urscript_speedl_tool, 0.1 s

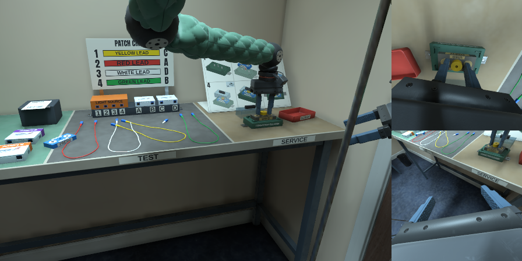R 408 244 630, -74 51 43, 46 -8 88, 110. L 264 286 948, 0 100 0, -99 0 -14, 35. Base. Camera 341, 0 36 93, 100 -1 0

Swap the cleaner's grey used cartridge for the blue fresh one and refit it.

speedl(in_tool([0.000, 0.000, 0.000, 0.00, 0.00, 0.00]), a=5) # right
rq_move(0) # right
speedl(in_tool([0.000, 0.000, 0.000, 0.01, 0.03, 2.11]), a=5) # left
rq_move(174) # left
set_base([0.000, 0.000, 0.00])
